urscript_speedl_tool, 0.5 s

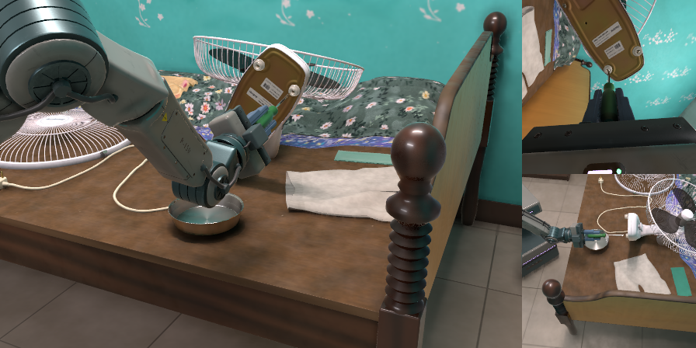R 2 299 967, 45 -16 88, -46 -89 7, 20. Camera 1007, -1 39 92, 100 2 0

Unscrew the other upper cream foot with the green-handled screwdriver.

speedl(in_tool([-0.001, 0.003, -0.001, 0.10, 0.00, 2.14]), a=5)
rq_move(255)
